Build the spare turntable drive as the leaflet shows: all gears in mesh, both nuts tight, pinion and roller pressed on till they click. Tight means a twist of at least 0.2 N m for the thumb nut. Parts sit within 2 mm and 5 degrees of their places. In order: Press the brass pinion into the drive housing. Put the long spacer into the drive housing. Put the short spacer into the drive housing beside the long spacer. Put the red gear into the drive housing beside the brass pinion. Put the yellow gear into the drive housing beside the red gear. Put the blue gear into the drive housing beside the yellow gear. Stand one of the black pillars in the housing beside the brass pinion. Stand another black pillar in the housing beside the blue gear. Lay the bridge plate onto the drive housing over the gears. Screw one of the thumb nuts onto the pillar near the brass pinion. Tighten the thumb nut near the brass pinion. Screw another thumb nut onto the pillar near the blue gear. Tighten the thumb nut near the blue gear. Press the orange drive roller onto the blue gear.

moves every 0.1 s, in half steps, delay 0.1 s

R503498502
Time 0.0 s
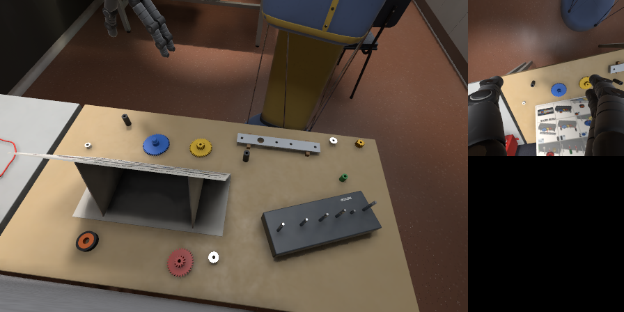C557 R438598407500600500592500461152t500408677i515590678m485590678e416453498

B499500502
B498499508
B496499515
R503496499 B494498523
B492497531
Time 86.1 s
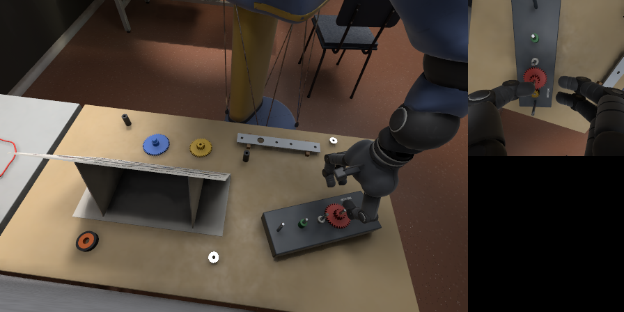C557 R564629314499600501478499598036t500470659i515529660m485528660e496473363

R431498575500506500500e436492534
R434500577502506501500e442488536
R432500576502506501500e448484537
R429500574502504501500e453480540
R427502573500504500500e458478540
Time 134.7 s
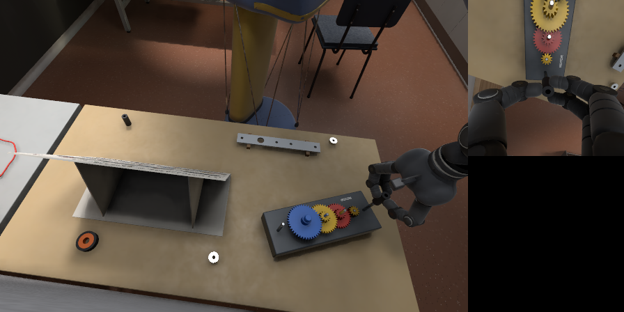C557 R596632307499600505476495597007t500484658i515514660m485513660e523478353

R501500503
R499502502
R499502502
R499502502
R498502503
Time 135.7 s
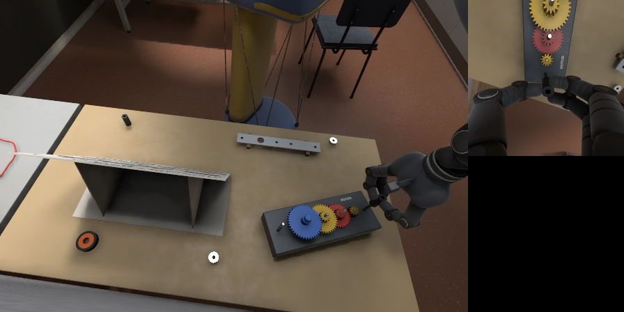C557 R596636307499600505476495597007t500484658i515514660m485513660e524480352

R499510502
R499508502
R501506503
R500506504
R500506504
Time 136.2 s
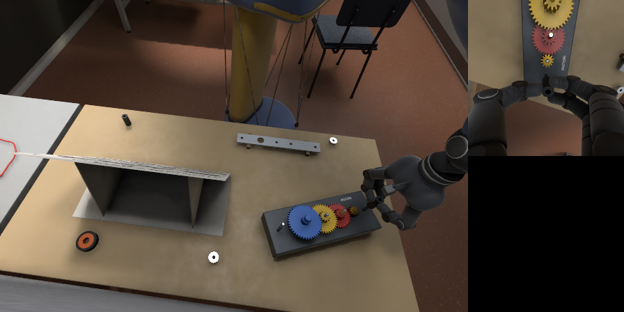C557 R596639307499600505476495597007t500484658i515514660m485513660e525482351

R501508503
R501508503
R501508503t500502500
R501508503
R501510503m500497498
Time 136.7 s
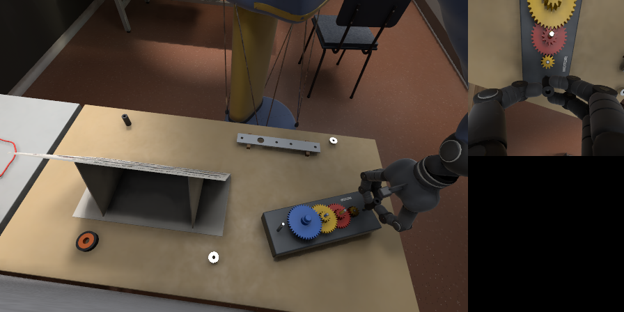C557 R596642307499600505476495597008t500484658i515514660m485513660e526483350

R501510503
R501508503
R501506503
R501506503
R501506503
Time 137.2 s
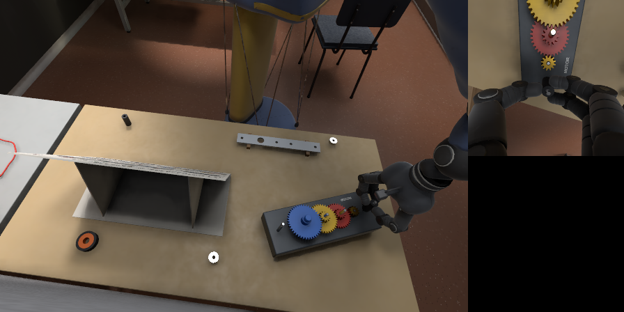C557 R596645307499600505476495597007t500484658i515514660m485513660e527485350

R501506503
R501504503
R500502504
hold
hold
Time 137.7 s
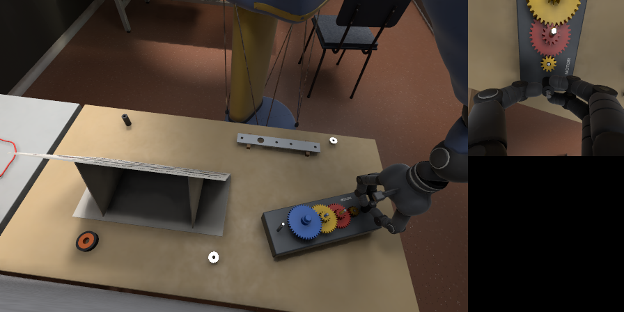C557 R596647307499600505476495597007t500484658i515514660m485513660e527486349

hold
Rt500501499i500499499m500498499
Rt500501500i500499500m500499500
Rt500498500i500502500m500502500
Rt500497500i500503500m500503500
Rt500496500i500505500m500505500
Rt500492500i500508500m500508500
Rt500494500i500507500m500507500
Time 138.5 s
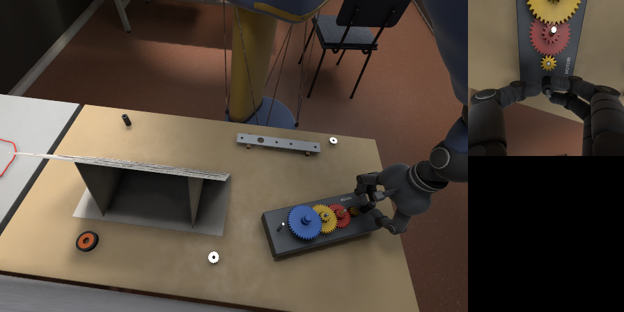C557 R596647307499600505476495597020t500477658i515520660m485520660e527486349

hold
Rm500503500
hold
R499498502
hold
hold
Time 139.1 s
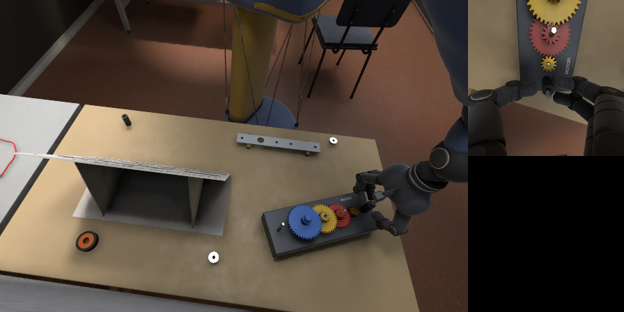C557 R596647307499600505476495597026t500475658i515524660m485524660e527486349

hold
hold
R500496504
hold
R498494503
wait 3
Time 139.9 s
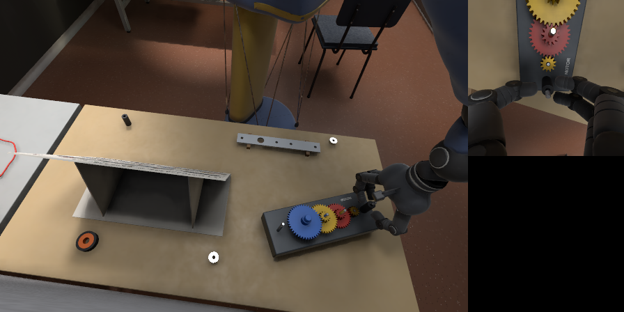C557 R596647307499600505476495597026t500475658i515524660m485524660e527486349

R501486503
R501472503
R500454504
R496442507
R487434514
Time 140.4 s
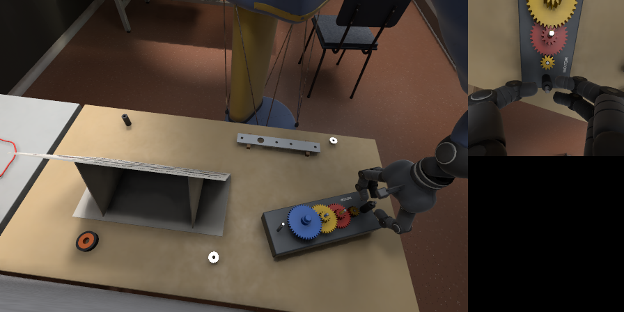C557 R596640307499600505476495597026t500475658i515524660m485524660e524481352

R473436523
R447456539
R427480550
R416496557
R416500560499500502500e425498526
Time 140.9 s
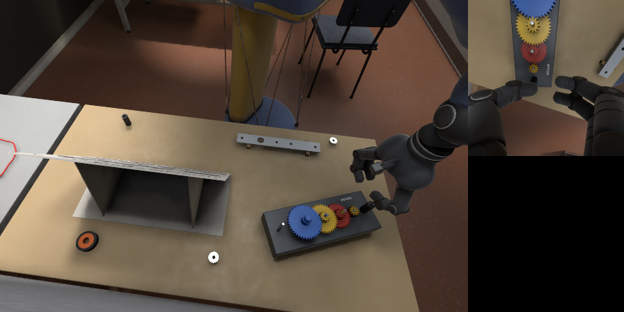C557 R583629316500600504476496597026t500475658i515524660m485524660e504477359

R418502561e440484532
R420500562e443482534
R420498562e436486534
R419498559e439484536
R414498556500500500500e445478542
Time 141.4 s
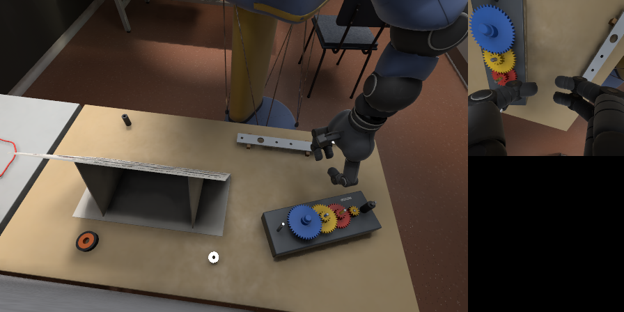C557 R561630332500600503476497597026t500475658i515524660m485524660e485471369

R411496553e449472547
R411498553e457472546
R411502553499500502500e462472545
R411502550e466470547
R409498549
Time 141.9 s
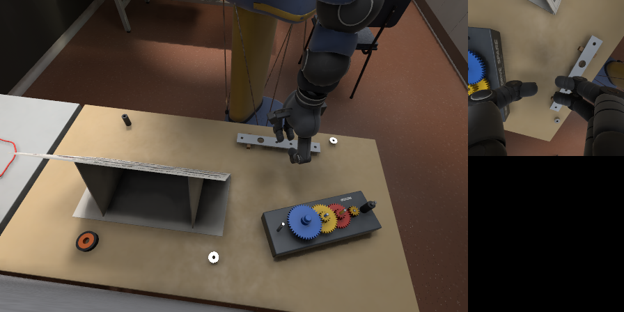C557 R537631346500600502476498597026t500475658i515524660m485524660e473462384

R408500546
R409502542
R408504539500500500500
R406504538
R404502537
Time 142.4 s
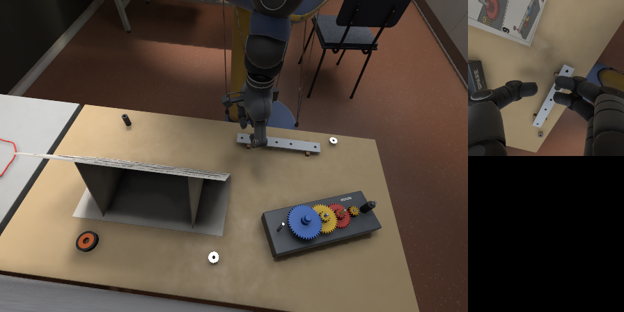C557 R512632357500600502476498597026t500475658i515524660m485524660e465454398

R403500536499500502500
R404500534
R404502534
R403504531498502499500
R401504530
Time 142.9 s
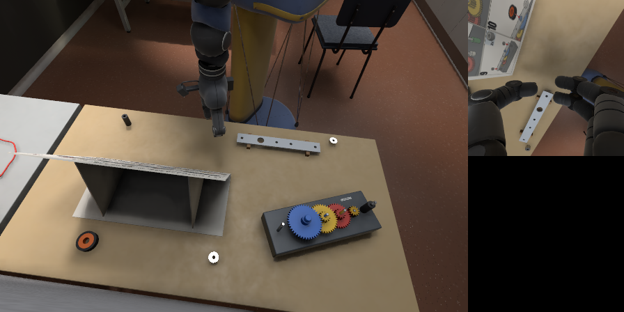C557 R486633365500600501476499597026t500475658i515524660m485524660e459449411

R400502529e492492521
R402502529499500502500e506490506
R406502531e499496509
R405502532e485504514
R403504531
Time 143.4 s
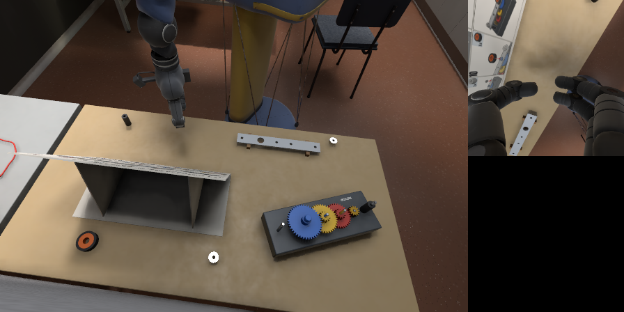C557 R456635374500600501477500597026t500475658i515524660m485524660e457446417

R401506530
R403506531
R405502532499500502500
R407502532
R407506532
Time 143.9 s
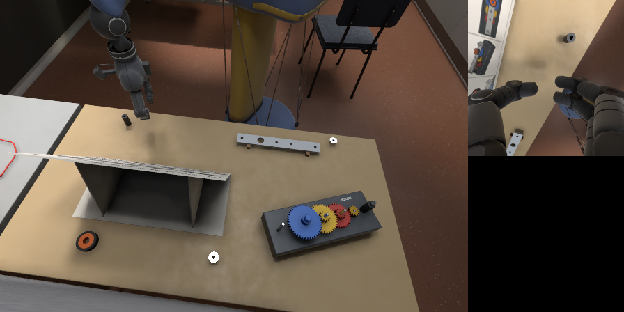C557 R430637382500600500477500597026t500475658i515524660m485524660e451448422

R415518527
R428532520e462546494
R452544514
R479548508
R498542503
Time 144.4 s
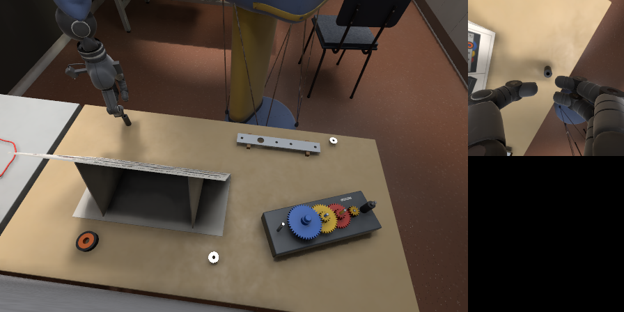C557 R413646387501600500477500597026t500475658i515524660m485524660e443458422

R502530501
R503514502
hold
R502498501
hold
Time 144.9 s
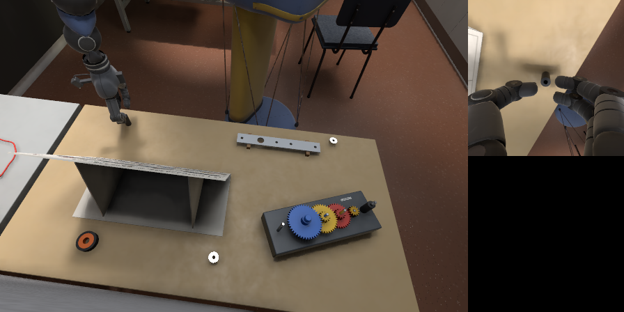C557 R413652387500600500477500597026t500475658i515524660m485524660e442461419

hold
hold
R504496500
R505498499
hold
hold
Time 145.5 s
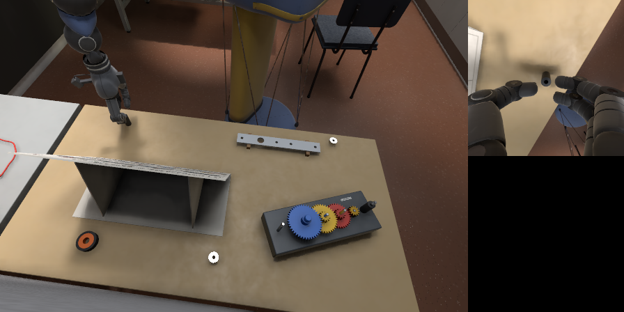C557 R413652387500600500477500597026t500475658i515524660m485524660e442461419

hold
R503498499t500502500
R503502499t500504499i500498499m500498499
R501506498t500501500i500499500m500500501
R501508498t500502500i500498500m500499500
R501508498t500502499i500498499m500498499
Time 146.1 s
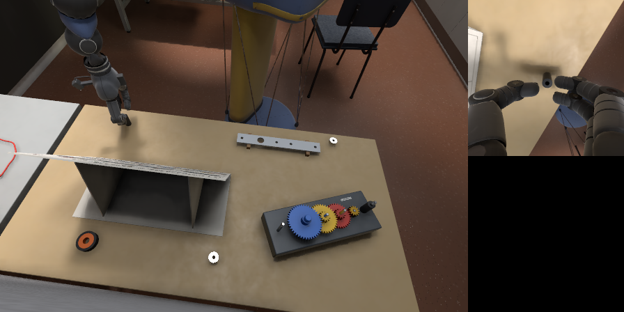C557 R413653386500600500477500597023t500477658i515523660m485523660e441463418

R500508500t500503499i500498499
R502508501t500500501i500499500m500499500
R503508499t500499501
R503508499t500501500i500498500m500499500
R502508501t500499501i500500501m500499501
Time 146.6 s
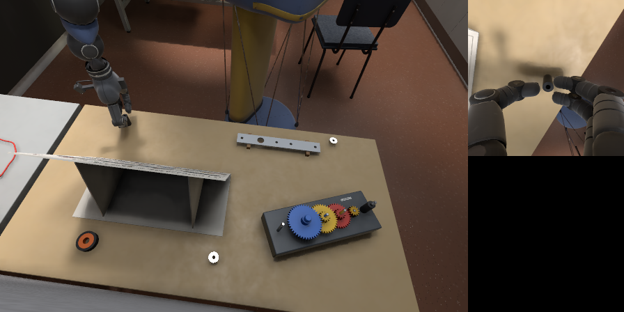C557 R413657386500600500477500597020t500479658i515520659m485521659e440465417

R502508501
R502506501
R503506502t500499500
R502504501
R502502501
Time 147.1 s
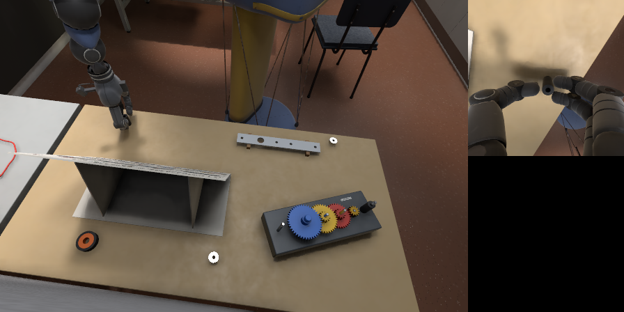C557 R413659386500600500477500597021t500478659i515521660m485521660e439467415

R502500501
hold
R502498501
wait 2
Rt500503500i500497500m500497500
Rt500505500i500495500m500495500
Rt500505500i500495500m500495500
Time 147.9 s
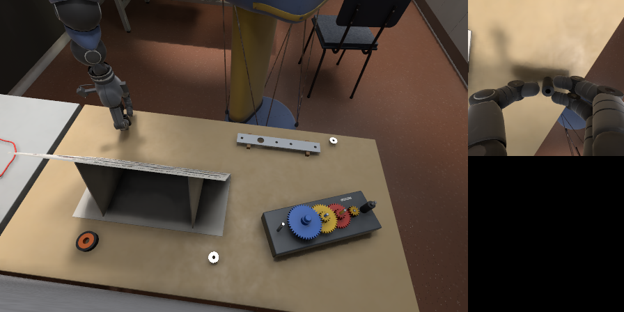C557 R413660386500600500477500597017t500480659i515519660m485519660e439468415

Rt500504500i500495500m500495500
Rt500503500i500495500m500495500
Rt500503500i500495500m500495500
Rt500499499i500499499m500499499
Rt500501498i500499498m500499498
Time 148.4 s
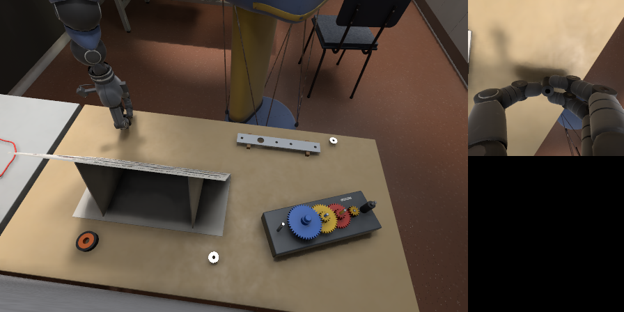C557 R413659386500600500477500597008t500483659i515514661m485513661e439468415

Rt500503498i500498498m500498498
hold
Rt500503499i500497499
Rm500497499
hold
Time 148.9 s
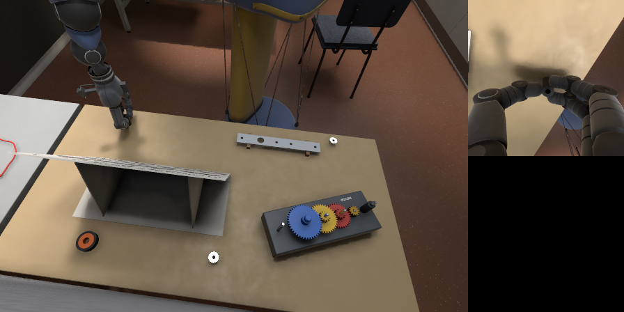C557 R413660386500600500477500597008t500483658i515514660m485514660e439468415

Rt500503499
hold
hold
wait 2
R502486501
R502472501
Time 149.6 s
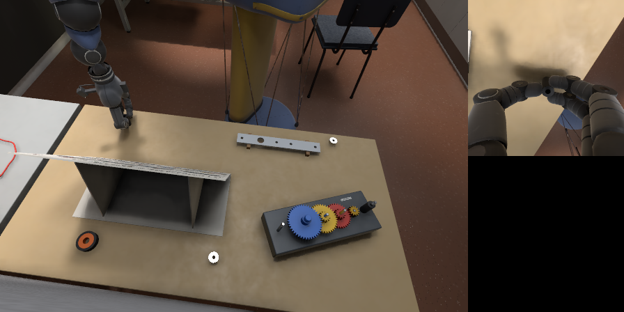C557 R413659386500600500477500597007t500484658i515514660m485513660e439467416

R503458502
R504448500e511472518
R508436498
R515428495
R536432486
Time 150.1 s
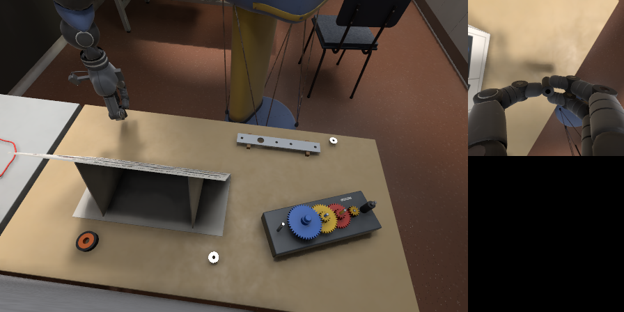C557 R414644386500600500477500597007t500484658i515514660m485513660e445455422

R560446480
R577466475
R585482478503500499500
R589490475e514496480
R587490474
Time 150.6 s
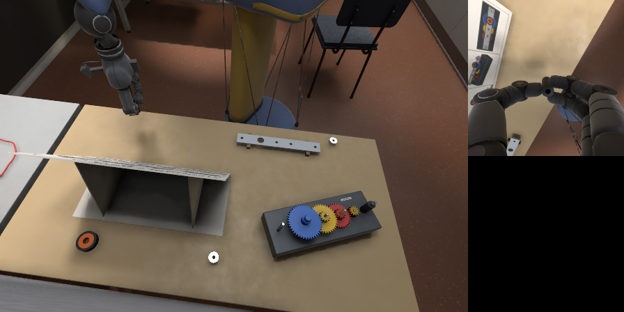C557 R434636380499600501477499597007t500484658i515514660m485513660e453447421

R586490472
R588490473
R588490473
R588490473
R586490472
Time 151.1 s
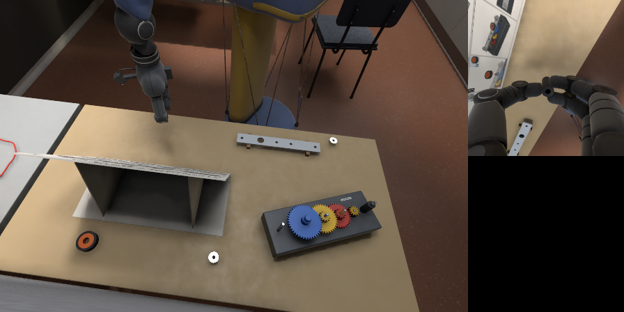C557 R457634372499600501477499597007t500484658i515514660m485513660e459445416

R585490473
R585488473
R587486474501498498500
R585488473
R585492473500500500500
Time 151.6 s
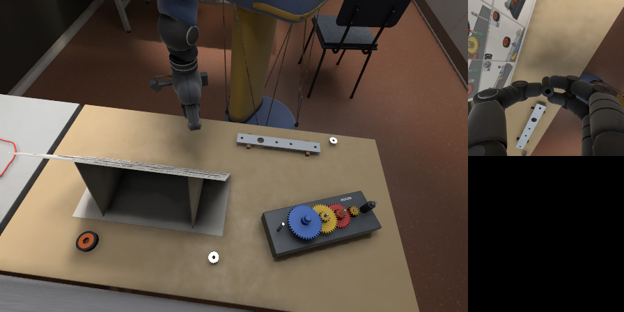C557 R480631364500600502476498597007t500484658i515514660m485513660e464445410

R587494474
R589492475
R587490474501500498500
R585488473
R583488472
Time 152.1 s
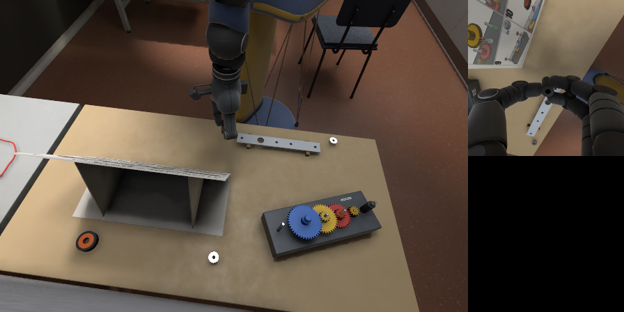C557 R504630356500600502476498597007t500484658i515514660m485513660e469448400

R582490474500500500500
R583490472
R585490473
R586490472
R584492468e530528453
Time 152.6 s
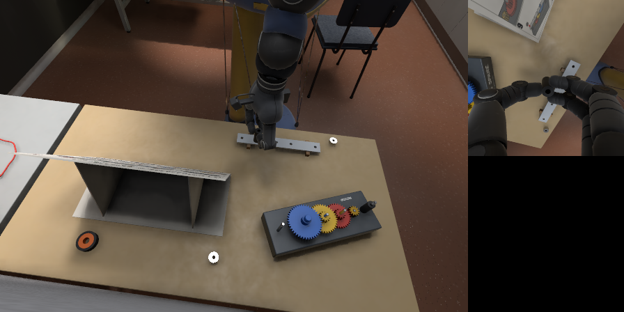C557 R527627348499600503476497597007t500484658i515514660m485513660e475454390

R579490460501500498500
R573490455
R561490443
R548490433
R528488424500500500500
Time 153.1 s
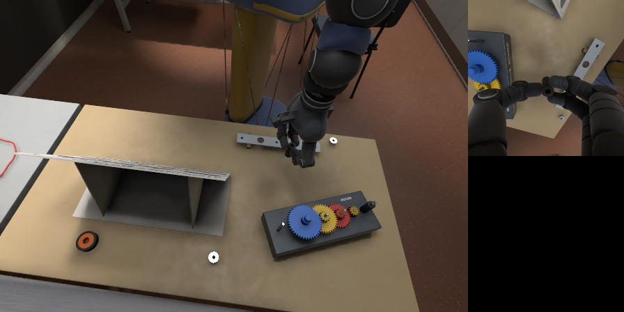C557 R546626331500600504476496597007t500484658i515514660m485513660e483460378

R510486420e529518470
R491486416e523514476
R477490417
R470492416
R469494417
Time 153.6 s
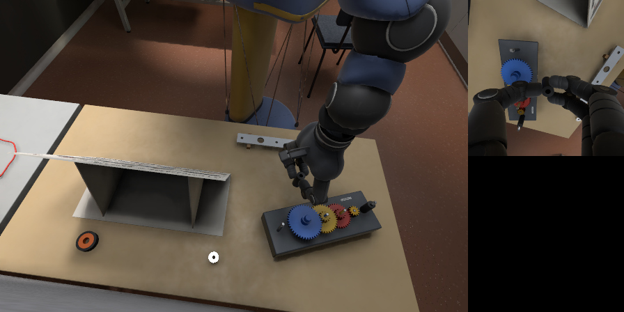C557 R542624310499600504476496597007t500484658i515514660m485513660e489464373

R473492424
R474494434
R479506448
R485522466
R492526486500500500500
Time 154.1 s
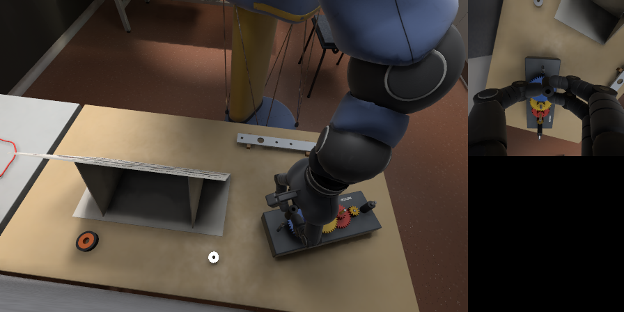C557 R536626293499600504476496597007t500484658i515514660m485513660e492469367

R497522498
R501510503
hold
hold
hold
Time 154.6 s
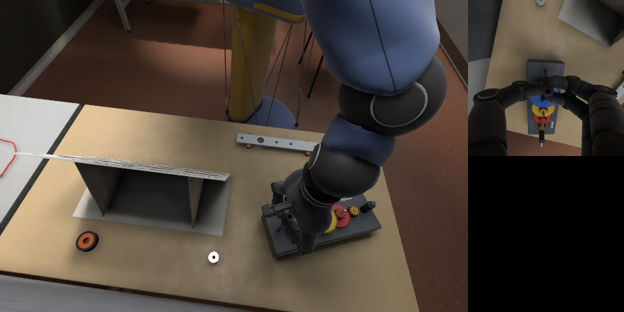C557 R536629292500600505476495597007t500484658i515514660m485513660e492472366

hold
hold
R498496503
R497496505
hold
hold
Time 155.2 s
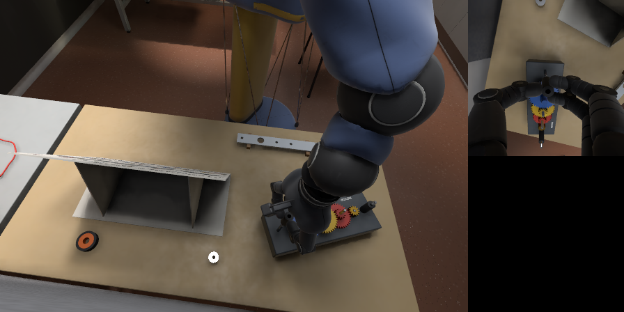C557 R536629293500600505476495597007t500484658i515514660m485513660e492472366

hold
R499498502
R499500502499500502500
R499504502
R499504502
R499504502
R498502503
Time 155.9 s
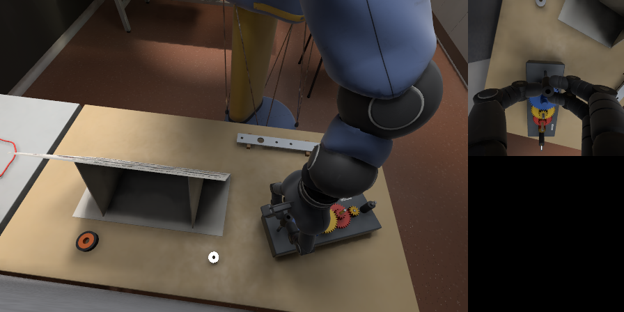C557 R535631292499600504476496597007t500484658i515514660m485513660e492473365

hold
hold
R501496503
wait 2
R500498504
R500500504
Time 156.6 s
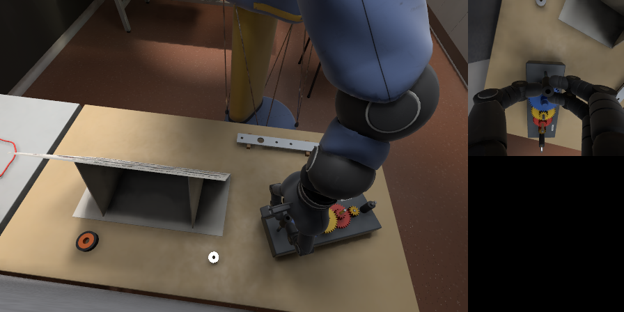C557 R535632292499600504476496597007t500484658i515514660m485513660e492473365

R500502504
R501502503
R501500503
R501500503
R500500504t500502500i500496499m500496498
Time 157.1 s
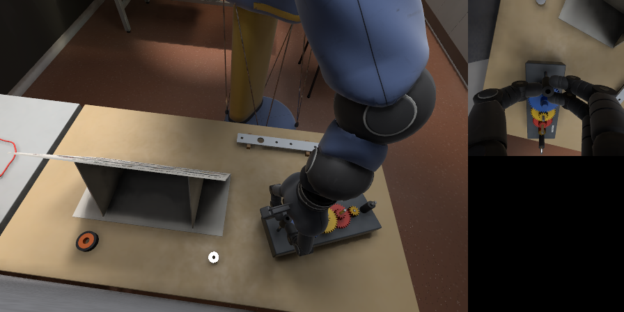C557 R535633292499600504476496597007t500484658i515514660m485513660e492474364

R500500504
R500502504e511510490
R500504504
R501506503
R499508502
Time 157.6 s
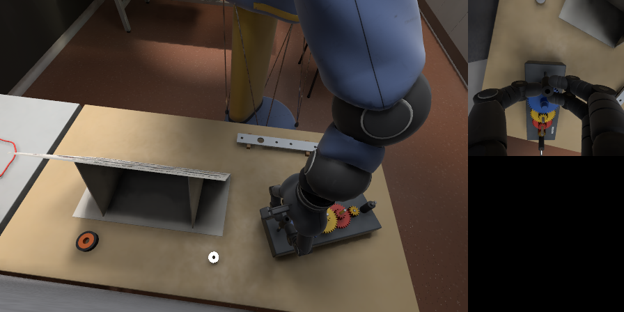C557 R536634292499600504476496597007t500483659i515513660m485513660e493474364

R499508502
R498506503
R500506504
R500508504
R501508503
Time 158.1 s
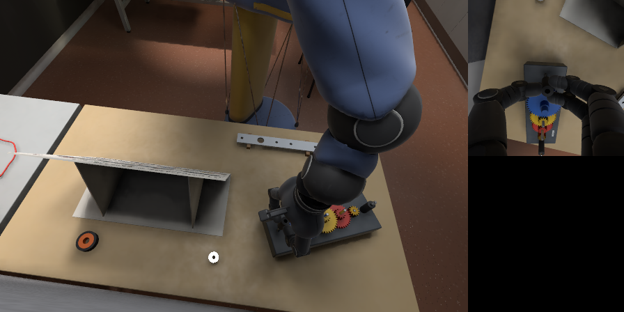C557 R535637292499600504476496597007t500483659i515513660m485513660e493477363

R501506503
R498506503
R498508503
R501508503
R501508503
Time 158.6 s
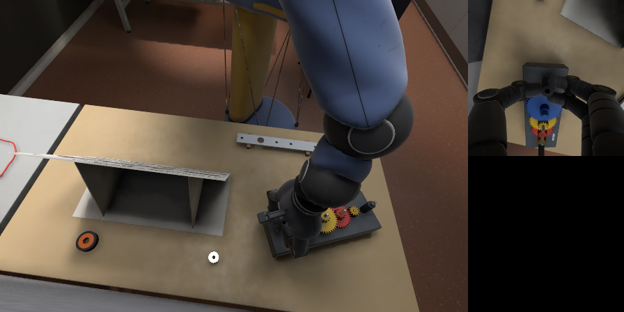C557 R535641292499600504476495597007t500483659i515513660m485513660e493479361

R501508503
R501506503
R500506504
R500506504
hold
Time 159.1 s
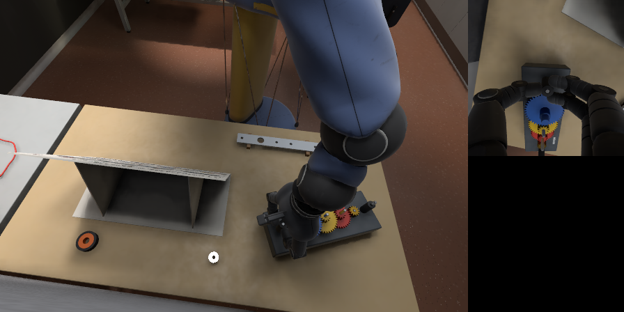C557 R535643292499600504476495597007t500483659i515513660m485512660e493481360

R500500504
R500500504t500503498i500497498m500498499
R500500504
R500500504
hold
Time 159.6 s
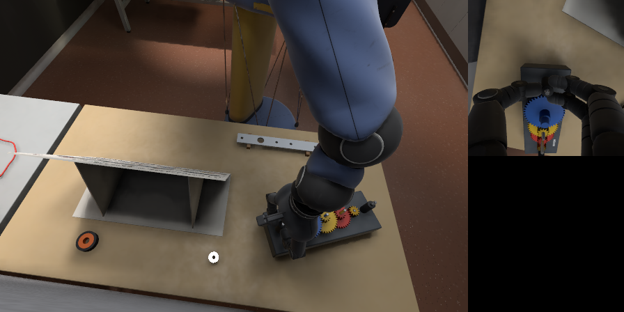C557 R535644292499600504476496597007t500483658i515513660m485512660e493481360

hold
hold
Rt500502499i500499499m500499499
Rt500501500i500499500m500499500
Rt500498500i500502500m500502500
Rt500497500i500503500m500503500
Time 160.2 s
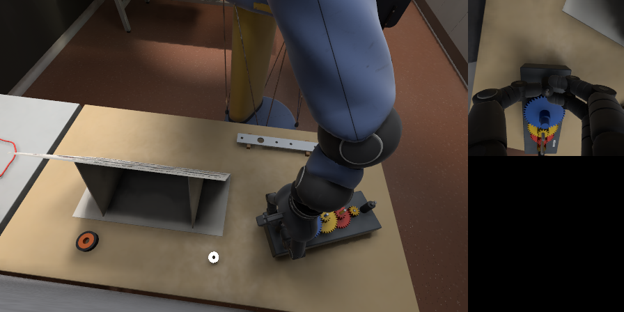C557 R535645292499600504476496597008t500482659i515513660m485513660e493481360

Rt500496500i500504500m500505500
Rt500492500i500510500m500509500
R499496502t500494500i500508500m500508500
Rt500497500m500506500
hold
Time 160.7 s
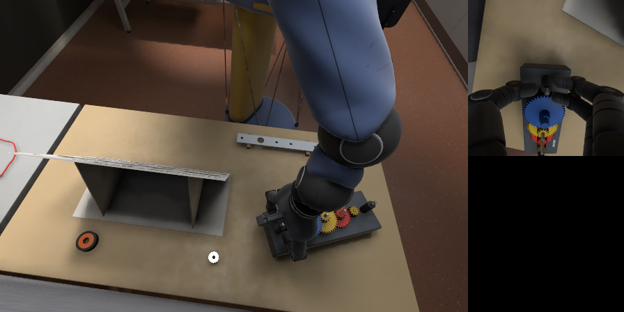C557 R535645292499600504476496597025t500474659i515523660m485522660e493482360

hold
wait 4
R501486503t500492500i500508500m500508500
R501472503t500490500i500510500m500510500
R501458503
R501448505m500505500
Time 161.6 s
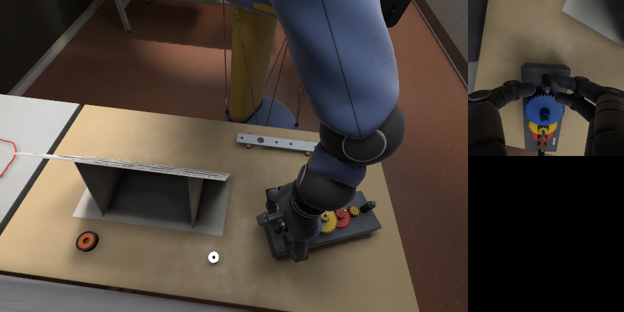C557 R535641292499600504476496597040t500468659i515530660m485530660e493478362

R502440517
R503444534
R504466560500506500500
R507490583500512500500
R509502591500512500500e475490520
